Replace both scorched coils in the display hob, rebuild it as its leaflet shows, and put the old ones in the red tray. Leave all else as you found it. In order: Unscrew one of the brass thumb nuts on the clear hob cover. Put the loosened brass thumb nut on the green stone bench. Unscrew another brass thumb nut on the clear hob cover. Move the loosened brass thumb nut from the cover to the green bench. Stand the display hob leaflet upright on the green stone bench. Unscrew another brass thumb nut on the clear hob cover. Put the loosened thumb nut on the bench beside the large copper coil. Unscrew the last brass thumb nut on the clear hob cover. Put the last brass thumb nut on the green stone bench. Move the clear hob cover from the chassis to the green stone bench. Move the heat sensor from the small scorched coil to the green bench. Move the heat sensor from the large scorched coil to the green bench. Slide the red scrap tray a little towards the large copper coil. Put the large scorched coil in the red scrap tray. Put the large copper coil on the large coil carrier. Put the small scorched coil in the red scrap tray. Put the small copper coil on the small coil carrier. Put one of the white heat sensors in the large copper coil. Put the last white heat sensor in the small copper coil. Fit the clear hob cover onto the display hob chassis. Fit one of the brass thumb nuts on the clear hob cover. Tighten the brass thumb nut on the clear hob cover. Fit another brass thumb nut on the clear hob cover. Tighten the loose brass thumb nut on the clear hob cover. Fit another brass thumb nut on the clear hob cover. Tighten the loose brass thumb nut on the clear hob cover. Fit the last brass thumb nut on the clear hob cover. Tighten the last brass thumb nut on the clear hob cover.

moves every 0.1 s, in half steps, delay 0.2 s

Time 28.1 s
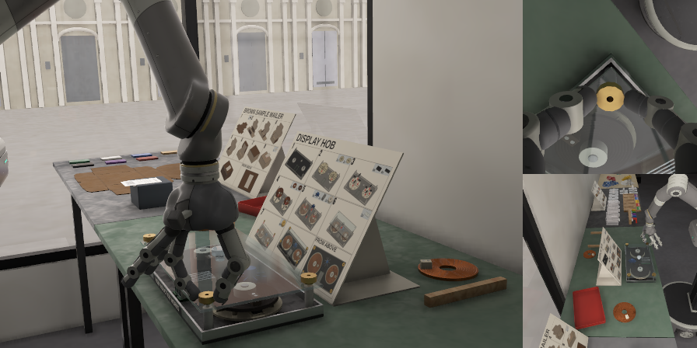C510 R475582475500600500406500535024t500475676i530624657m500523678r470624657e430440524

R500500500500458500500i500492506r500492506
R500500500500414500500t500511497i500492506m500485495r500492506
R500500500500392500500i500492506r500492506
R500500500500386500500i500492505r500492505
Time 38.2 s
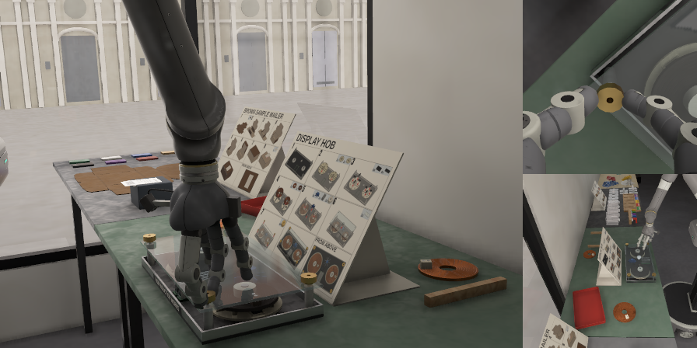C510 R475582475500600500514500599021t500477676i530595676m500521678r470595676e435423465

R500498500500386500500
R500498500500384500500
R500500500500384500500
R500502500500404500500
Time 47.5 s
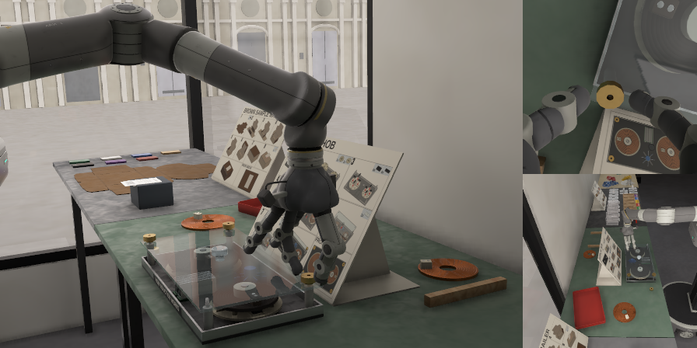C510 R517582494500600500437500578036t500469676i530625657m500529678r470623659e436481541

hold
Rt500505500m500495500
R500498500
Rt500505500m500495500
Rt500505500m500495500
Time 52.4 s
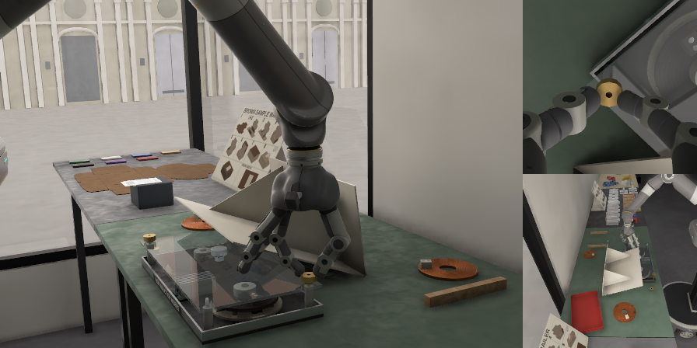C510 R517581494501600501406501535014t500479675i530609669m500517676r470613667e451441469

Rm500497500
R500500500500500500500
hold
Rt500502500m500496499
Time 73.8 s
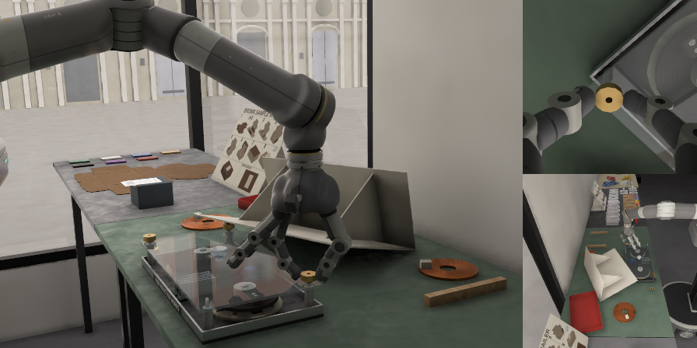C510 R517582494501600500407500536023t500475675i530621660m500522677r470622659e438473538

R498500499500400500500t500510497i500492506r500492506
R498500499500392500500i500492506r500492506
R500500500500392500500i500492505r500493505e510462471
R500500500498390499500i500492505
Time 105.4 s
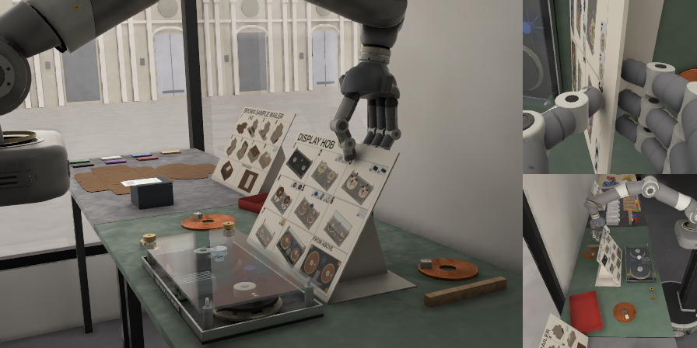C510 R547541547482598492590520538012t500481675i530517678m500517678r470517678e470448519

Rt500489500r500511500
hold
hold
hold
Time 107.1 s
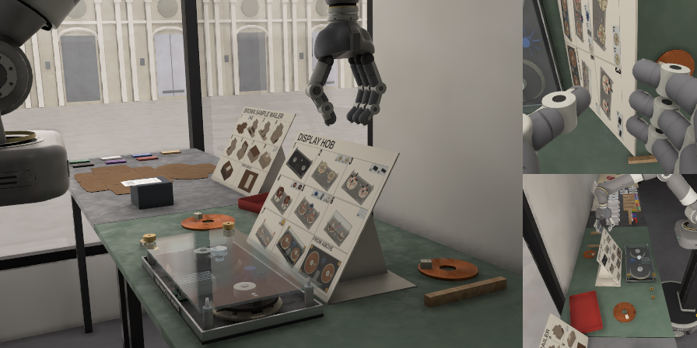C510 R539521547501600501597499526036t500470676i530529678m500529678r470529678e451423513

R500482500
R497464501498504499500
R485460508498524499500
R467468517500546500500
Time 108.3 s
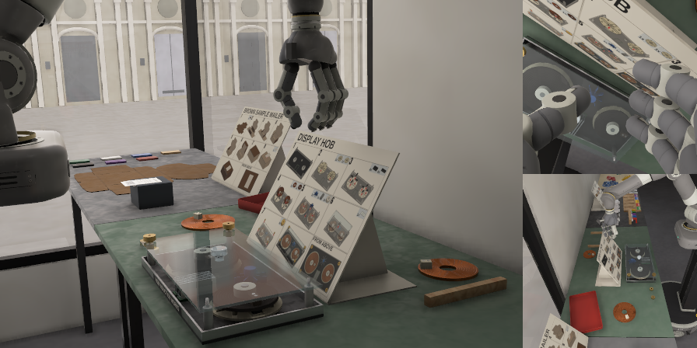C510 R519527558500600500570499428036t500470676i530529678m500529678r470529678e436419523

R439554533500590500500
R439554533498590499500
R439556533498592499500
R437556534501594498500
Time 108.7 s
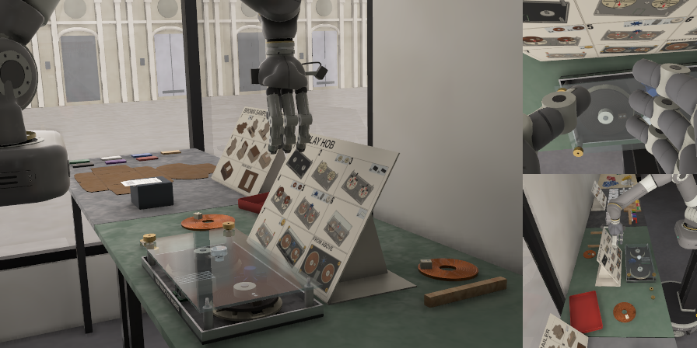C510 R506539566500600499509499400036t500470676i530529678m500529678r470529678e427421533

R434558535501596498500
R434558535500598500500
R433560536500600500500
R436562535500596500500
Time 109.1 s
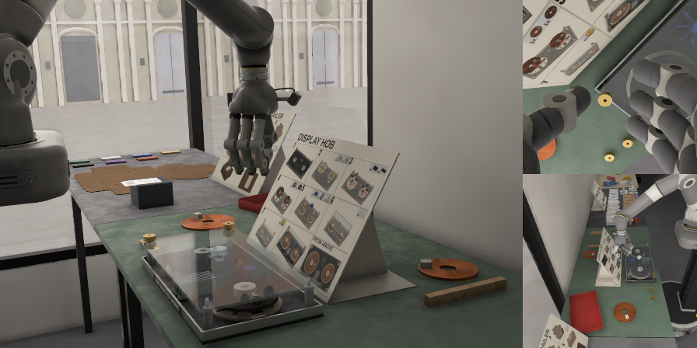C510 R492552573500600499439499421036t500470676i530529678m500529678r470529678e416427545

R447562527500578500500e435558564
R463558517500556500500e438568563
R480548510500530500500e457560548
R494534504501510498500e477542529
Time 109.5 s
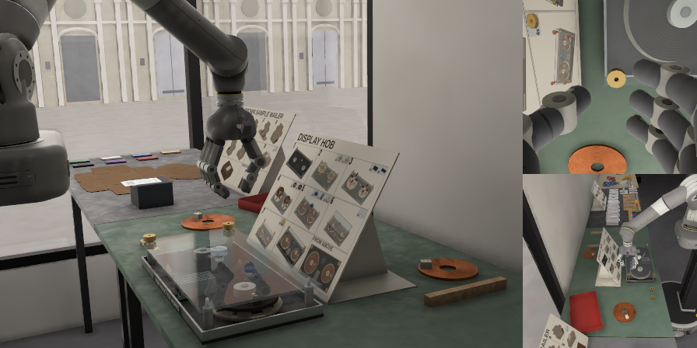C510 R479566580500600499403499475036t500470676i530529678m500529678r470529678e403439559

R500516500e491520513
R500504500500500500500
hold
hold
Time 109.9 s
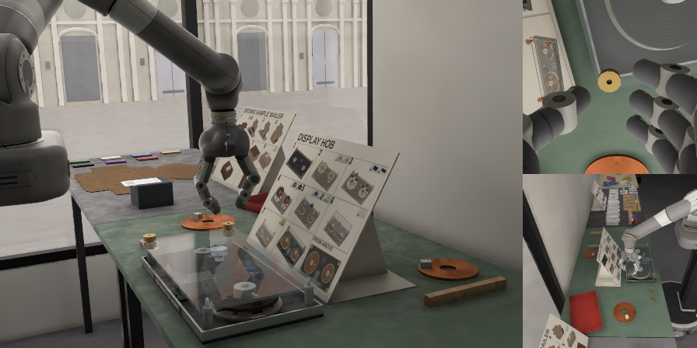C510 R478572581500600499401500484036t500470676i530529678m500529678r470529678e400445563

R501516498
R500530500502500501500
R501536503
R500534500
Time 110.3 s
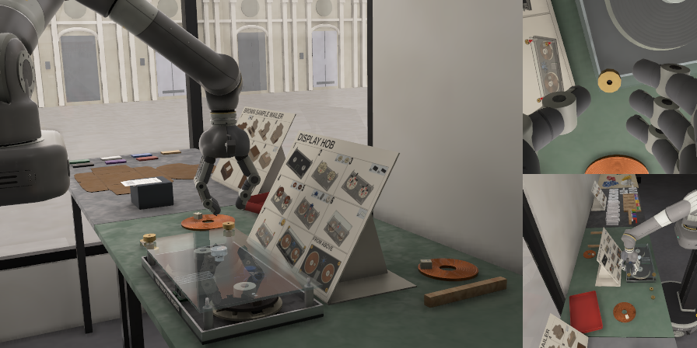C510 R478575581500600499401500484036t500470676i530529678m500529678r470529678e401447564

R501528498
R500522500
hold
hold
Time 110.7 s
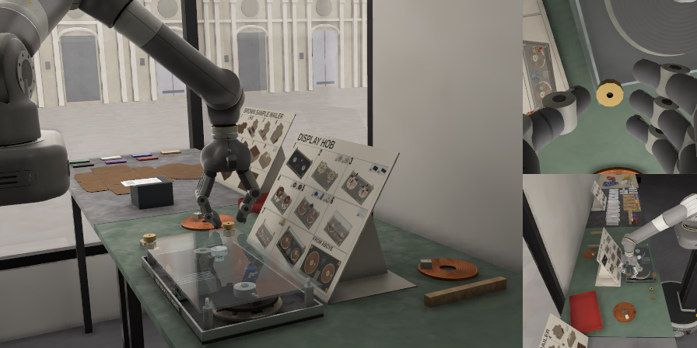C510 R478582581500600500401500484036t500470676i530529678m500529678r470529678e403451566

hold
R501500498
hold
hold
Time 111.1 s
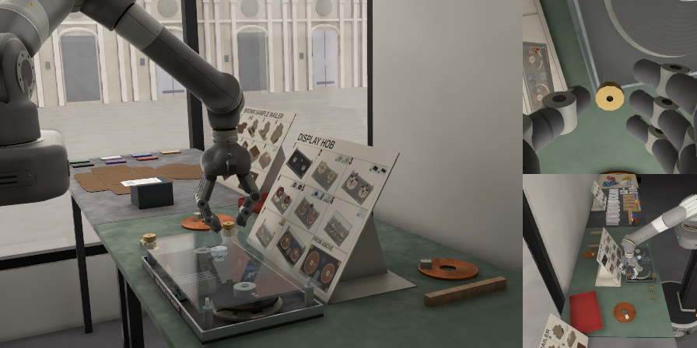C510 R478582582500600500401500484036t500470676i530529678m500529678r470529678e403451566

Rt500504500i500495500m500494500r500495500
hold
Rt500504500i500495500m500494500r500495500
Rt500504500i500495500m500495500r500495500
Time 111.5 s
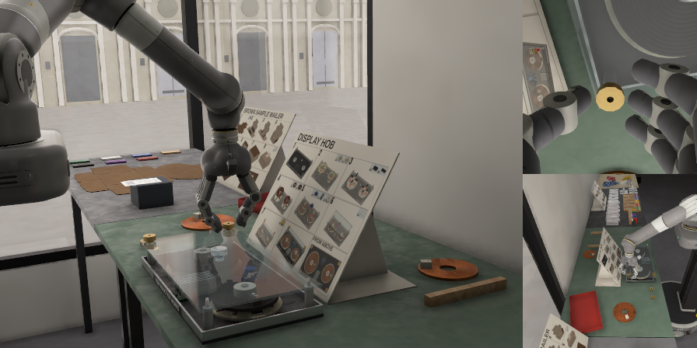C510 R478583581500600500401500484029t500472676i530525678m500525678r470525678e403451566

Rt500504500i500495500m500499500r500495500
Rt500501500i500499500m500499499r500499500
R500500500t500502499i500500499m500497499r500500499
Rt500505498i500498499m500495499r500498499
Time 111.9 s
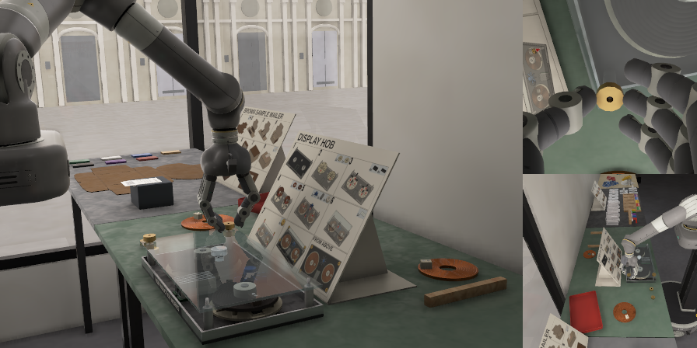C510 R478583581500600500401500484023t500476675i530521678m500523678r470521678e403451566

Rt500509497i500496499m500493498r500496499
Ri500496499
Rt500508497i500496499m500492498r500497499
Rr500498499
Rt500508498m500491498
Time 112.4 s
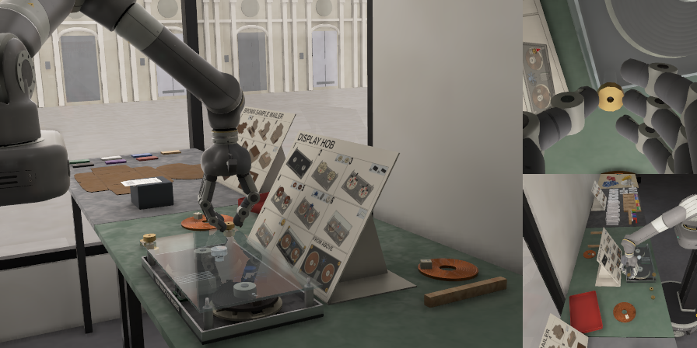C510 R478583581500600500401500484021t500478675i530516677m500522678r470517677e403451566

Rr500499500
Rr500499500
Rt500513495i500497499m500488496r500496499
Rt500516494i500495499m500487496r500495499
R498500499500476500500t500516494i500495499m500486496r500495499
R498500499500430500500t500516494i500496499m500485495
R498500499500398500500t500516494m500484495r500497499
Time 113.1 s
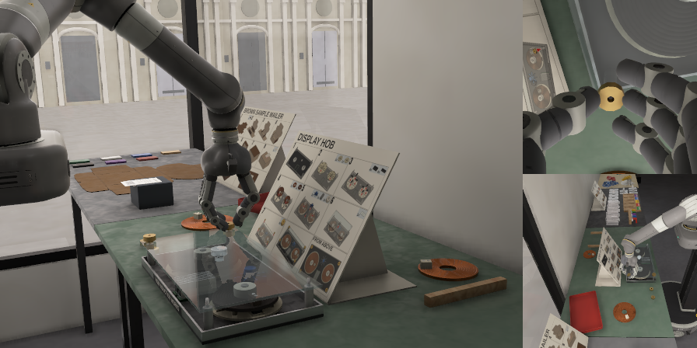C510 R478582582500600500402500481020t500479675i530512676m500522679r470512675e404450565

R496500498500390500500
R496500498500388500500t500514495r500499500
R497500496500388500500
R497500496500388500500t500513495r500501501
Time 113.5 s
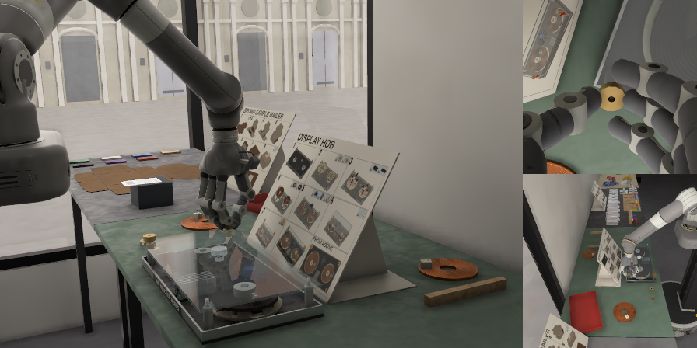C510 R478582582500600500441500420019t500480675i530510675m500523679r470509675e412443560

R499500497499390502500t500512495i500501500m500485495
R500500496499390502500t500512496i500501501r500502501
R500502496500388500500t500511496
R500500496500388500500
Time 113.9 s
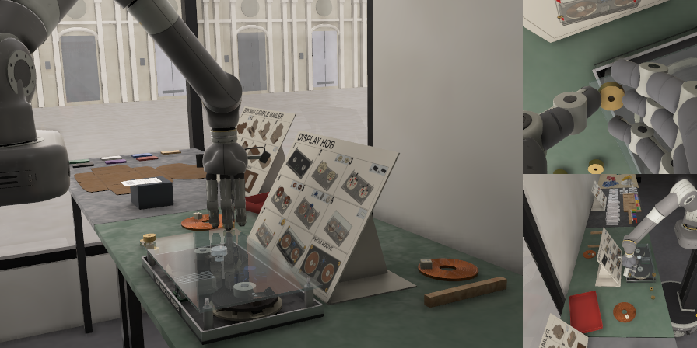C510 R478582582500600500521500402019t500480675i530510675m500522679r470510675e421437553

R500500496500388500500t500510496i500501500m500486496
R502502496500390500500t500510497r500501500
R502500496499390502500t500509497
R502500496499388502500m500487496
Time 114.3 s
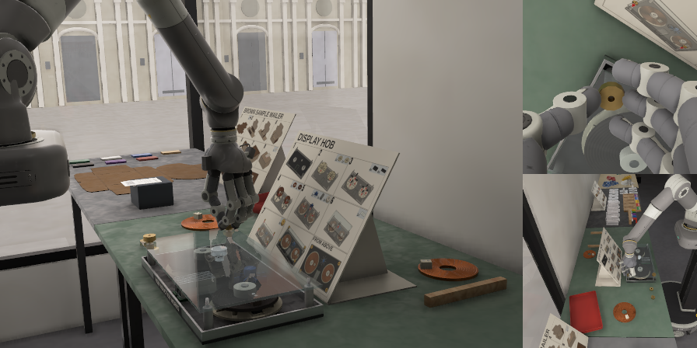C510 R477582582501600500588500452020t500479675i530511676m500522679r470511676e430434546

R504502497500388500500
R504500497500390500500
R503500499500390500500
R503502499502390501500
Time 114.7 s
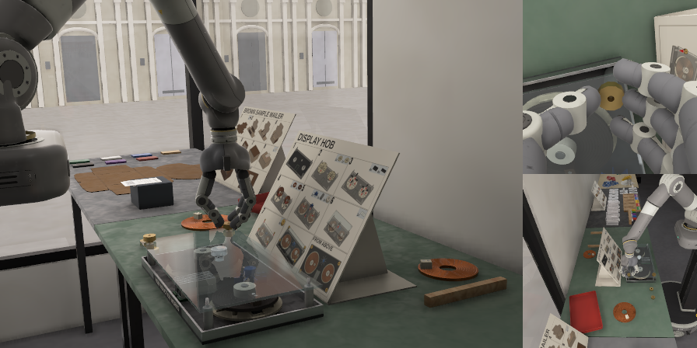C510 R477582582500600500594500535020t500479675i530512676m500522679r470512676e438432540

R503500499502388501500
R503500499500388500500
R503502499500390500500
R502500501500392500500
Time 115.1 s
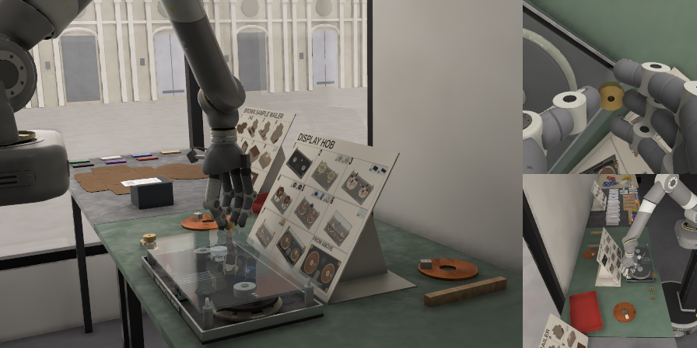C510 R477582581500600500525500597020t500479675i530512676m500522679r470512676e446432533

R502500501500390500500
R502502501500390500500
R502500501500390500500
R500500500500390500500
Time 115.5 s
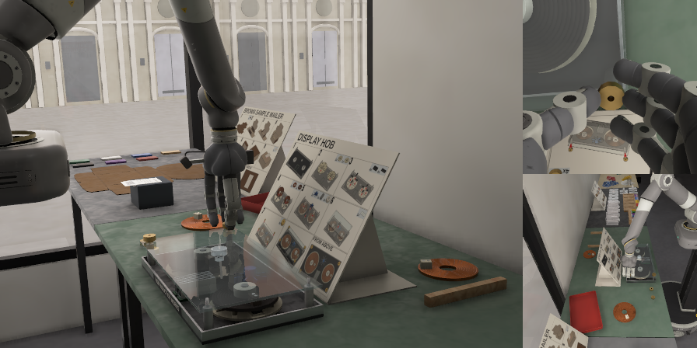C510 R478582581500600500453500588020t500479675i530512676m500522679r470512676e454434527

R500502500500392500500
R499502502500392500500
R500500500500390500500
R498502499500392500500
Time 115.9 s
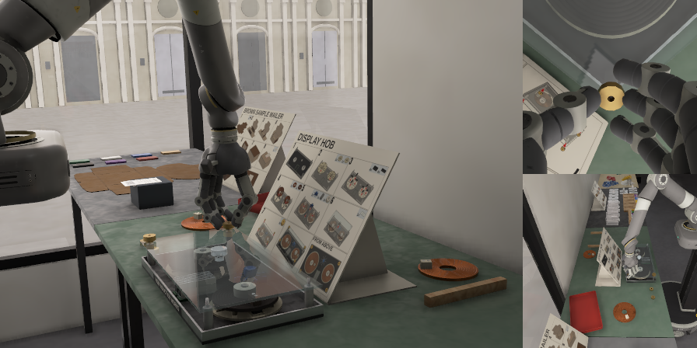C510 R478582581500600500403500523020t500479675i530512676m500522679r470512676e460436521

R498502499499394502500m500486495
R498500499499416502500
R498502499500458500500
hold
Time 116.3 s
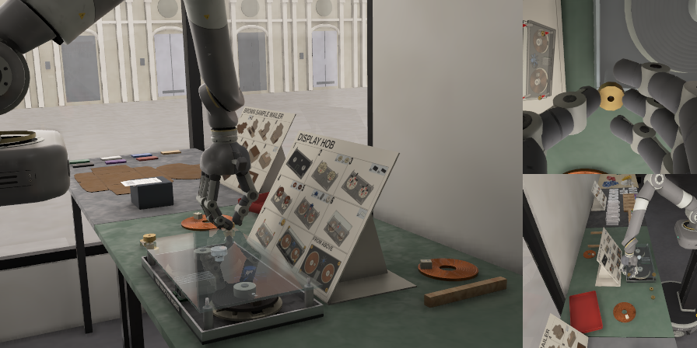C510 R478582582500600500416500445020t500479675i530512676m500522679r470512676e466440516

hold
Rt500508497m500489496
R498500499t500503499m500496499
R498500499499504502500t500499500i500501500m500501500r500501500
R498500499499508502500t500498500i500502500m500502500r500502500
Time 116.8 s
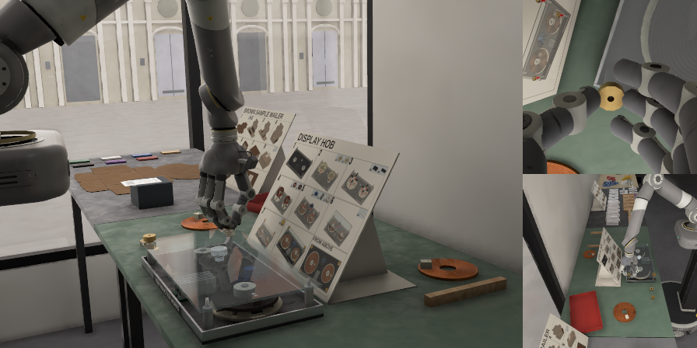C510 R478582582501600500423501436020t500479675i530512676m500522679r470512676e466440516

R498500499500518500500t500497500i500504500m500503500r500504500
R500500500500532500500t500496500i500505500m500504500r500505500
R500500500500556500500t500494500i500510501m500504499r500510501
R501500498500580500500t500494500i500510502m500502499r500510502
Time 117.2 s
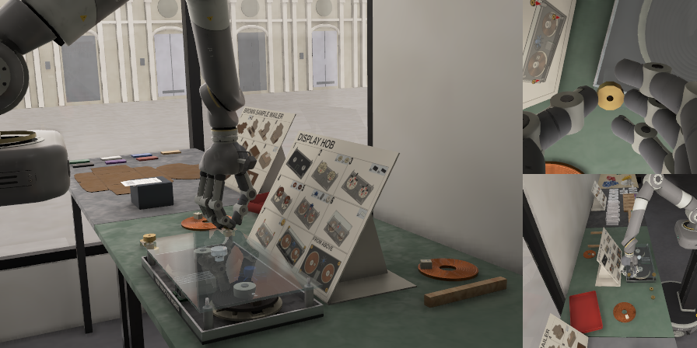C510 R478582581500600500416500445026t500476676i530514676m500525679r470515676e465439517

R501500498500596500500t500498500i500508502m500500499
R500500500500604500500r500504501
R500500500500608500500
R500500500500610500500i500501500
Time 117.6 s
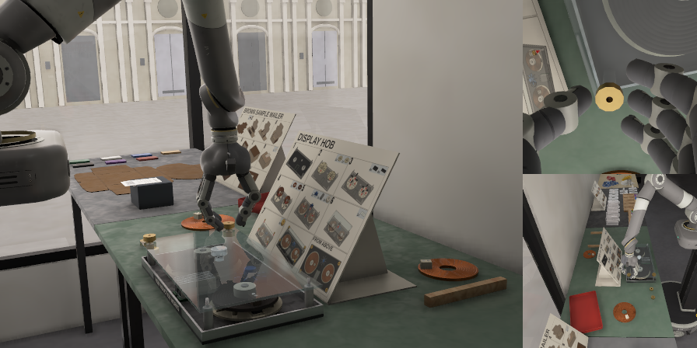C510 R478582581500600500401500516033t500471676i530525678m500527678r470525678e461437521

R500498500500608500500i500501500r500501500
R500498500500608500500
R500500500500608500500e463490531
R500500500500608500500
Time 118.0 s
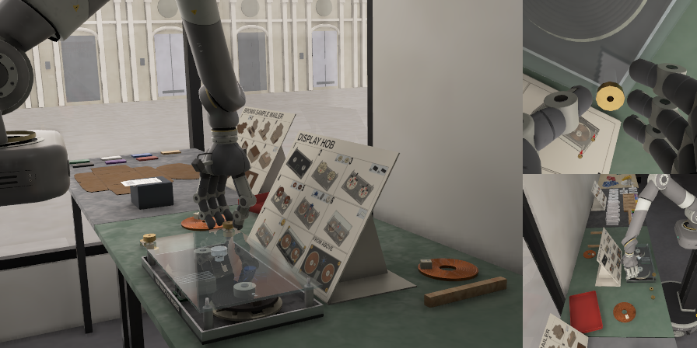C510 R478582581500600500438500579032t500471676i530526678m500527678r470526678e454434527

R500500500500608500500
R501500498500606500500
R501500498500606500500
R500500500500608500500
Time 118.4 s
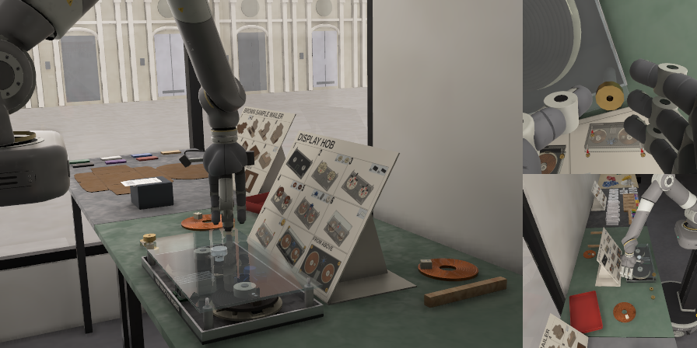C510 R478582581500600500518500598032t500471676i530526678m500527678r470526678e446433533

R500500500500608500500
R500500500500608500500
R498500499500608500500
R498500499500608500500
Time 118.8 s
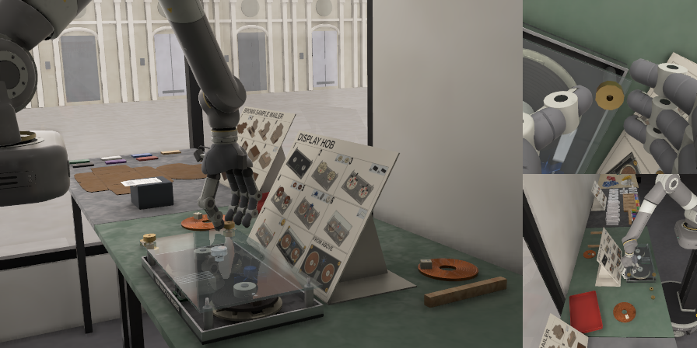C510 R478582581500600500590500543032t500471676i530526678m500527678r470526678e439432539

R500500500500606500500
R500500500500608500500
R500500500500608500500
R500500500500606500500
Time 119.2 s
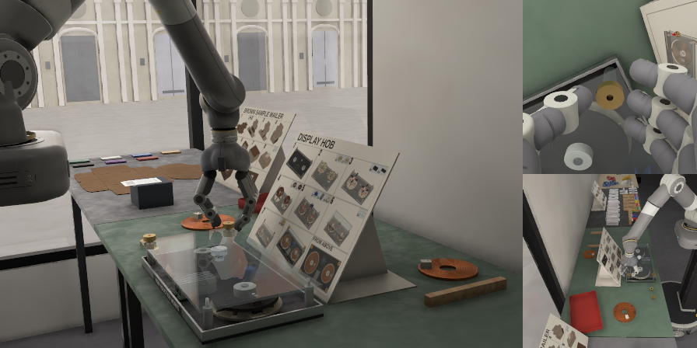C510 R478582581500600500596500472032t500471676i530526678m500527678r470526678e431434545

R500500500500608500500
R500500500500608500500
R500502500498608499500
R500500500498608499500
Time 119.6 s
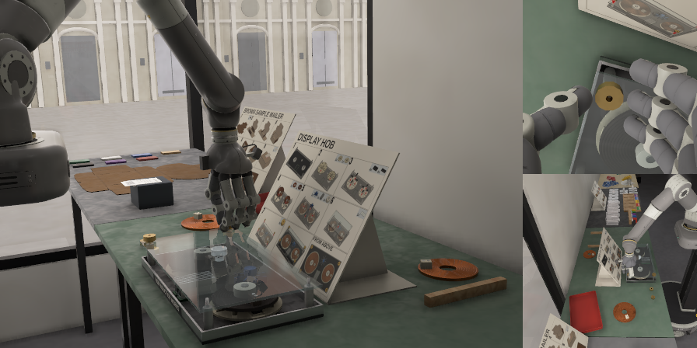C510 R478582581500600501542501409032t500471676i530526678m500527678r470526678e423437552

R498500499500606500500
R499500497500608500500
R501502498500608500500
R500502500500608500500
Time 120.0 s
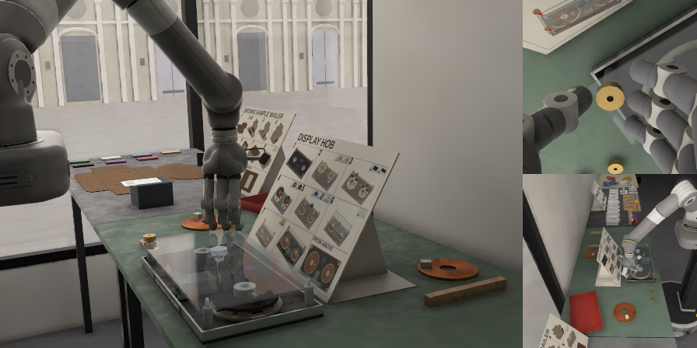C510 R478582581500600500461500408032t500471676i530526678m500527678r470526678e413442559

R500502500500608500500
R500500500500600500500
R500500500500560500500
R500500500500518500500
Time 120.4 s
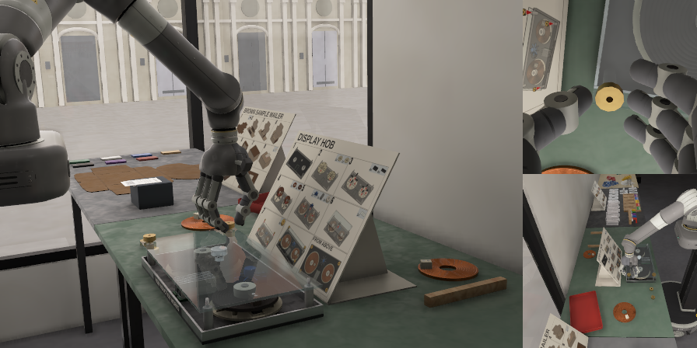C510 R478583581500600500405500467032t500471676i530526678m500527678r470526678e404450565

R500500500500502500500
hold
hold
Rt500504500i500496500m500496500r500496500
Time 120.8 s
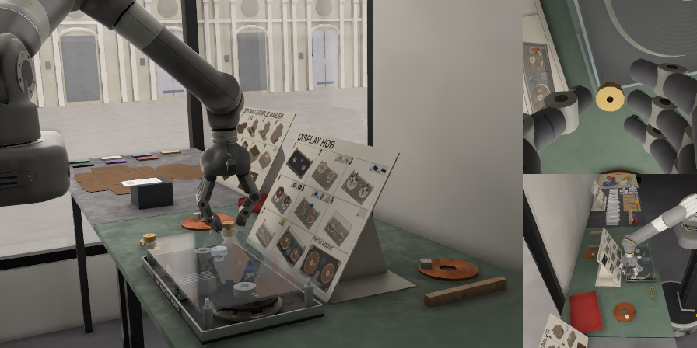C510 R478582582500600501401500485032t500471676i530526678m500527678r470526678e403451566

R501500498t500505500i500495500m500495500
Rt500505500m500495500r500496500
Rt500505500i500495500m500499500r500496500
Rt500499500i500495500r500496500
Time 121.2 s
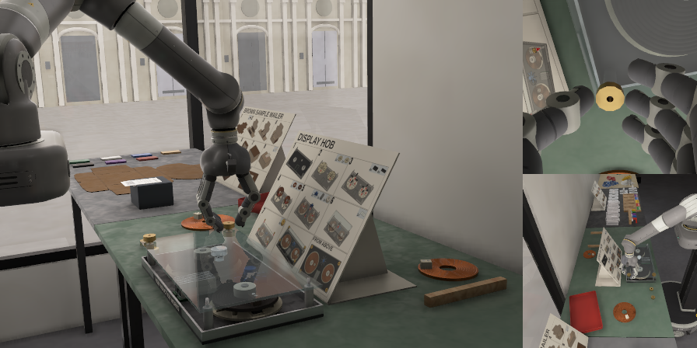C510 R478582582500600500401500484026t500474676i530523678m500524678r470523678e403450565

Rt500499500r500496500
Rt500507498i500498499m500495499r500498499
Rt500515495i500496498m500492498r500496498
R500500500500492500500t500520492i500493497m500489496r500493497
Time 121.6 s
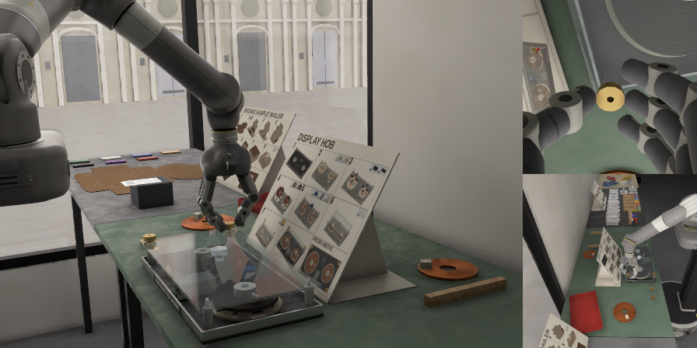C510 R478582582500600500401500484025t500475676i530517678m500524678r470518678e403450565

R498500499500452500500m500489496
R496500498500410500500m500486496
R496500498500392500500
R496500498500390500500t500516494i500499500r500499500
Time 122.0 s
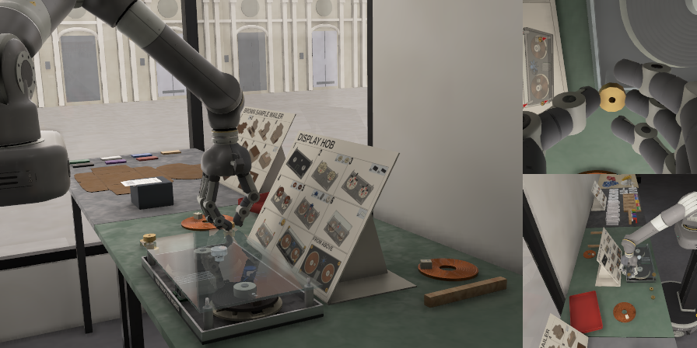C510 R478583582500600500413500451022t500479675i530511675m500524678r470512675e407447563

R497500496500390500500
R498500495500388500500i500499500
R498500495500388500500
R498500495500388500500t500517494r500499500
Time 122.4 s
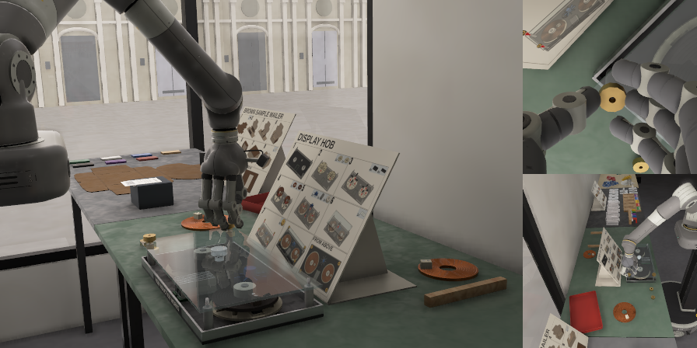C510 R478583582500600501479501402022t500479675i530510675m500524678r470511675e416440557

R498500495500388500500m500485496
R501500494500388500500
R501500494500390500500m500484495
R503500495500390500500t500516494
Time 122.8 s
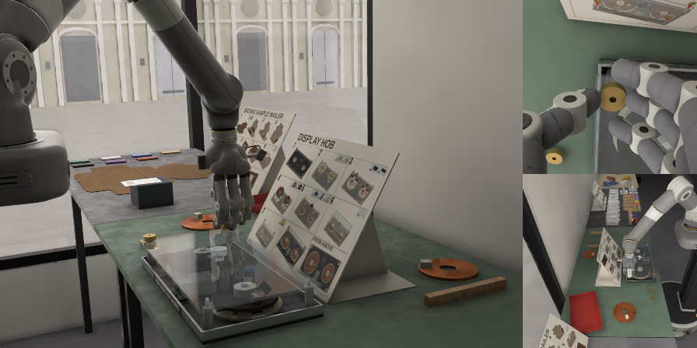C510 R477582582500600501560500420022t500480675i530510675m500525679r470511675e425435550

R504502495500388500500
R504500495500388500500t500514494m500485495r500501500
R506500496500388500500i500501500
R505502498500390500500
